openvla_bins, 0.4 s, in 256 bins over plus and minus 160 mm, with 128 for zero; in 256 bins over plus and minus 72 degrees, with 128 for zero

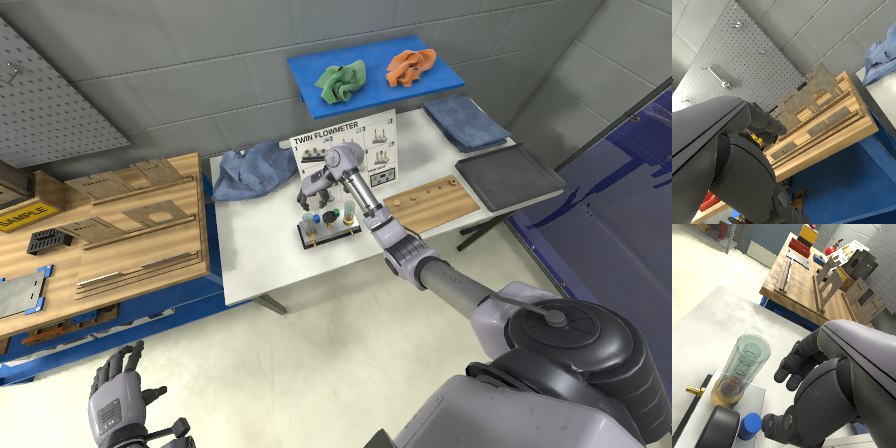R -76 -63 782, -6 57 82, -99 9 -14, 34, tips 15 23 124, 23 71 125, 5 71 125, -11 40 66, -27 38 59. L -422 327 503, -35 12 93, 49 87 7, 96, tips 15 12 123, 26 -105 124, 5 -106 125, -16 -106 122, -40 -102 103. Base. Head -39 62. Camera 1614, 0 -47 -88

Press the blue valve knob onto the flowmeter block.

131 104 79 128 129 128 91 128 128 128 128 128 128 128 128 128 128 128 128 128 128 128 128 128 128 128 128 128 255 128 128 128 128 128 128 128 128 128 128 128 128 128 128 128 128 128 128 128 128
